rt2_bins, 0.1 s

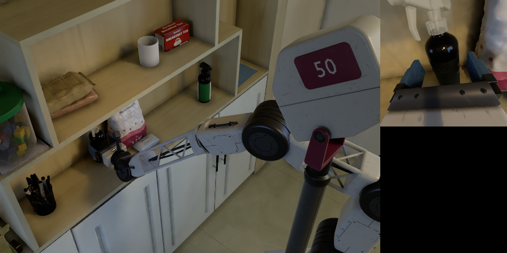R 546 790 103, 74 67 0, 67 -74 0, 88. Camera -655 506 1222, 75 -5 -66, -7 -100 -1

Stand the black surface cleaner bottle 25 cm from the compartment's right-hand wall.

0 132 131 128 128 128 128 16
